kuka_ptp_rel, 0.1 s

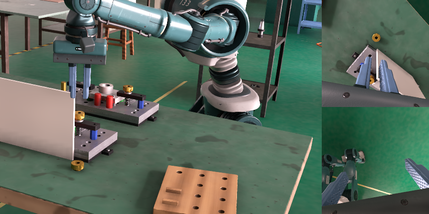R joints 40 102 -6 118 -64 115 -151, 269 -420 266, 0 0 -100, 0 -100 0, 110. L joints 100 58 -80 41 -98 108 64, 492 584 187, -1 -4 -100, 99 -14 0, 16. Torso joints 324. Base. Camera 571 1677 539, -23 -92 -33, -97 21 8

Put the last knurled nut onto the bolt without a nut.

R: PTP_REL {A1 0.24, A2 0.03, A3 -0.25, A4 0.00, A5 0.00, A6 -0.01, A7 -0.06}
L: PTP_REL {A1 -2.52, A2 0.42, A3 0.98, A4 -1.39, A5 2.22, A6 -1.58, A7 1.34}
L: GRIP(46.3)
